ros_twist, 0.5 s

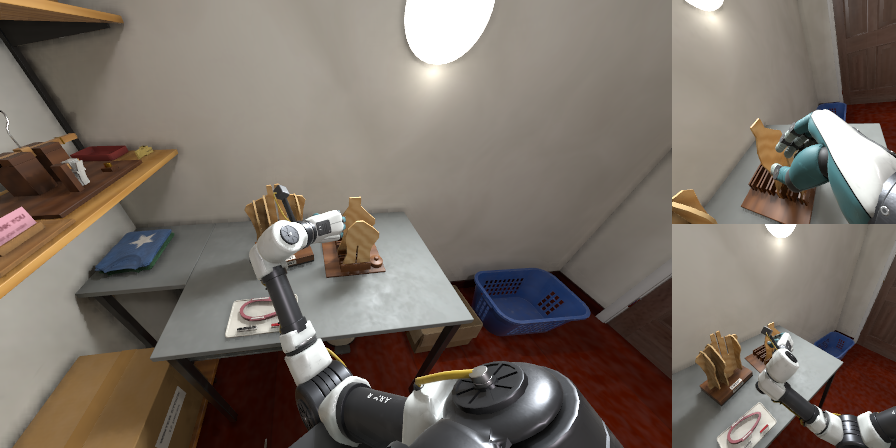R 532 -322 312, 74 -42 -53, -40 -90 15, 16, tips 15 31 125, 21 62 125, 4 62 125, -12 63 122, -27 64 109. Base. Head -33 36. Camera 70 -49 696, 66 -44 -60, -54 -84 1

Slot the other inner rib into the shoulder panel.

twist: {linear: {x: 0.013, y: -0.003, z: -0.007}, angular: {x: 0.00, y: 0.01, z: 0.00}}
gripper: {position: 0.016}
thumb: {thumb_x: 0.000, thumb_y: 0.000, thumb_z: 0.000}
index: {index_x: 0.000, index_y: 0.000, index_z: 0.000}
middle: {middle_x: 0.000, middle_y: 0.000, middle_z: 0.000}
ring: {ring_x: 0.000, ring_y: 0.000, ring_z: 0.000}
little: {little_x: 0.000, little_y: 0.000, little_z: 0.000}
cmd_vel: {linear: {x: -0.006, y: 0.004}, angular: {z: -0.023}}
head: {pan: 0.00, tilt: 0.00}
